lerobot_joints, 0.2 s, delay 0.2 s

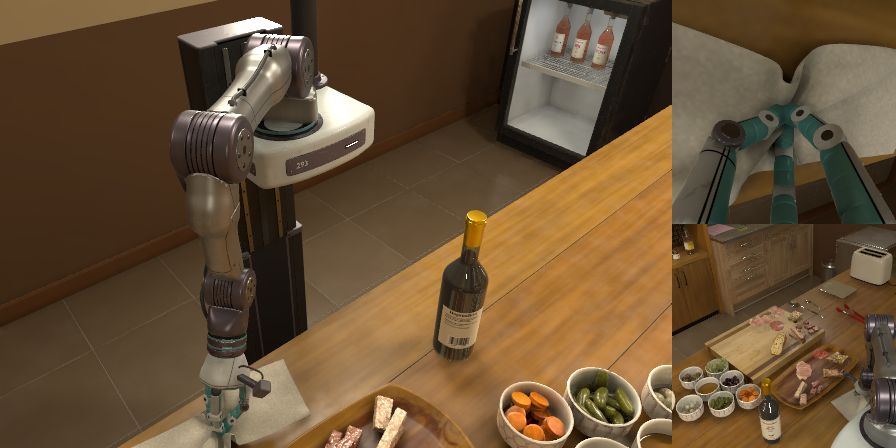R joints 52 83 100 -31 60, 323 -333 14, 29 -37 -88, -41 -88 23, 0, tips 0 -4 123, 3 2 125, -8 5 122. Torso joints 905. Camera 816 -501 779, -62 51 -60, 64 77 -1
{"j1.pos": 51.8, "j2.pos": 82.9, "j3.pos": 100.0, "j4.pos": -31.0, "j5.pos": 60.1, "grip.pos": 0, "thumb_x.pos": 0.0, "thumb_y.pos": -4.2, "thumb_z.pos": 122.9, "index_x.pos": 3.0, "index_y.pos": 1.7, "index_z.pos": 125.2, "middle_x.pos": -8.1, "middle_y.pos": 4.7, "middle_z.pos": 122.4, "t1.pos": 905.0}

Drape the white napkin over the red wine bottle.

{"j1.pos": 51.6, "j2.pos": 77.4, "j3.pos": 105.1, "j4.pos": -30.5, "j5.pos": 60.2, "grip.pos": 33, "thumb_x.pos": 0.0, "thumb_y.pos": 19.0, "thumb_z.pos": 106.2, "index_x.pos": -27.1, "index_y.pos": -15.8, "index_z.pos": 93.7, "middle_x.pos": 20.4, "middle_y.pos": -11.8, "middle_z.pos": 98.4, "t1.pos": 905.0}
